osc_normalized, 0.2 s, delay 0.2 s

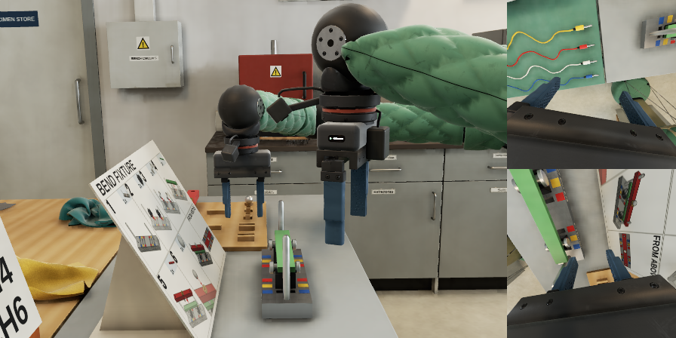R 807 42 130, -1 0 -100, 100 -3 -1, 53. L 679 452 233, 0 0 -100, -42 -91 0, 110. Camera 802 1063 420, -2 -98 -20, -100 2 -2

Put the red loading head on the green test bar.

[0.030, -0.227, -0.002, 0.000, 0.000, 0.000, 0.03, -0.002, -0.002, 0.003, 0.000, 0.000, 0.000, -1.00]
